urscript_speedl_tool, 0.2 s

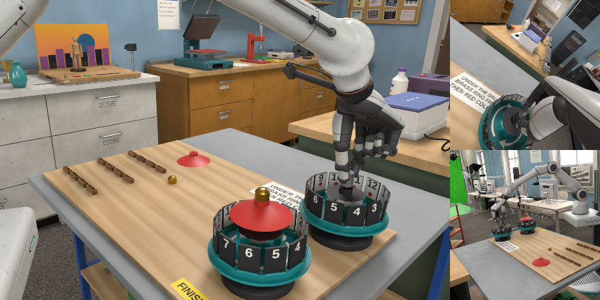R 269 300 710, -2 100 0, 74 2 67, 10, tips 20 44 177, 22 88 178, 10 63 99, -14 59 88, -31 58 79. Base. Camera 465, 1 34 94, 100 -2 0

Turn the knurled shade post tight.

speedl(in_tool([0.000, 0.000, 0.000, 0.00, 0.00, 0.00]), a=5)
rq_move(229)
set_thumb([-0.032, 0.003, 0.000])
set_index([0.033, -0.005, -0.001])
set_middle([0.000, 0.000, 0.000])
set_ring([0.000, 0.000, 0.000])
set_little([0.000, 0.000, 0.000])
set_base([0.000, 0.000, 0.00])
